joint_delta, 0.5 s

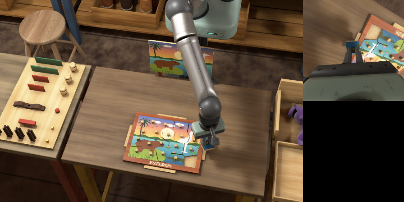R joints 1 62 32 65 -32 61 4, 680 174 68, -1 0 -100, 48 -88 -1, 11. Torso joints 587. Base. Camera 1502 222 1480, -55 -17 -81, -22 97 -5

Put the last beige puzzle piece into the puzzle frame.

R493557459354542556604497 B500500500
